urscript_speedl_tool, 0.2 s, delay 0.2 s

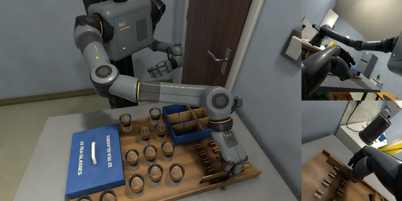R 222 522 259, 1 100 1, 32 0 -95, 11, tips 17 33 124, 25 61 125, 6 60 124, -13 40 67. L -22 478 752, -93 15 -33, -23 47 85, 15, tips 17 -31 123, 25 -63 124, 6 -63 124, -14 -63 121. Camera 627, -3 68 73, 100 5 0

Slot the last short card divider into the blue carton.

speedl(in_tool([-0.001, 0.005, -0.002, 0.00, 0.00, 0.00]), a=5) # right
rq_move(225) # right
set_thumb([0.000, 0.000, 0.000]) # right
set_index([0.000, 0.000, 0.000]) # right
set_middle([0.000, 0.000, 0.000]) # right
set_ring([0.000, 0.000, 0.000]) # right
speedl(in_tool([0.000, 0.000, 0.000, 0.00, 0.00, 0.00]), a=5) # left
rq_move(214) # left
set_thumb([0.000, 0.000, 0.000]) # left
set_index([0.000, 0.000, 0.000]) # left
set_middle([0.000, 0.000, 0.000]) # left
set_ring([0.000, 0.000, 0.000]) # left
